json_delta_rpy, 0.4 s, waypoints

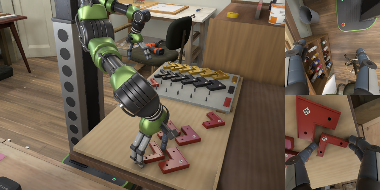R 522 -525 924, 0 0 -100, -37 -93 0, 85, tips 0 -51 145, 12 50 147, -12 51 147. L 136 201 917, 26 -10 -96, -94 22 -27, 126, tips 0 75 145, 12 -74 147, -12 -74 147. Base. Camera 713 -1052 1420, -35 81 -48, 91 41 3

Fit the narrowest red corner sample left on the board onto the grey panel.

{"right": {"position": {"x": -0.1, "y": -0.5, "z": -1.0}, "grip": 0.57, "thumb": {"thumb_x": 0.0, "thumb_y": 8.2, "thumb_z": 0.1}, "index": {"index_x": 0.0, "index_y": -7.1, "index_z": 0.0}, "middle": {"middle_x": 0.0, "middle_y": -6.8, "middle_z": 0.0}}, "left": {"position": {"x": 0.1, "y": 0.0, "z": 0.0}, "rotation": {"roll": -0.1, "pitch": 0.0, "yaw": 0.0}}, "base": {"forward": -0.1, "left": 0.1, "turn_left": 0.0}}
